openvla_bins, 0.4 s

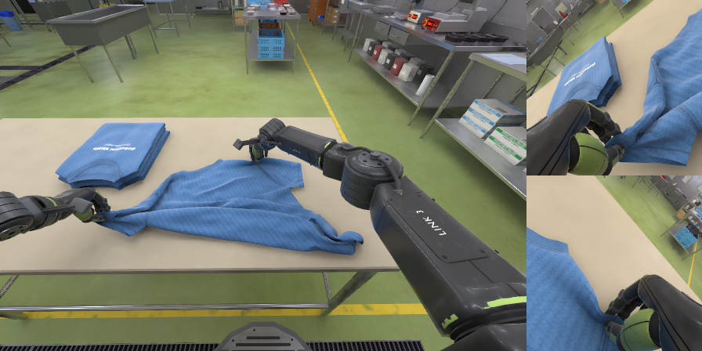R -26 -55 776, 0 69 73, -38 -67 63, 0, tips 17 44 122, 22 58 126, 4 58 125, -13 52 122, -28 55 110. L -435 113 535, -1 65 76, 19 75 -63, 0, tips 18 -46 122, 23 -61 126, 5 -58 125, -12 -53 121, -27 -55 109. Base. Head 0 46. Camera 1332, 0 -70 -72

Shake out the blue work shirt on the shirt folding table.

128 128 128 128 128 128 1 128 128 128 128 128 128 128 128 128 128 128 128 128 127 128 100 152 140 118 104 98 0 128 128 128 128 128 128 128 129 128 128 128 128 128 128 128 128 128 128 128 128
